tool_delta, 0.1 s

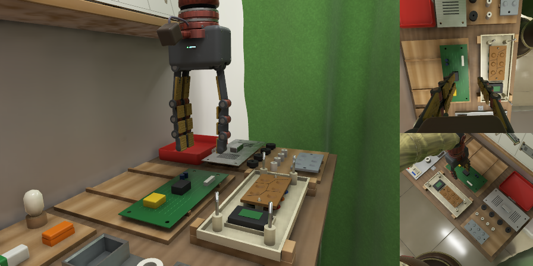R 1 119 472, 0 100 0, 88 0 -47, 57. Camera 1056, -1 22 97, 100 3 0

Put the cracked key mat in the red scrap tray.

R515555499499500500510
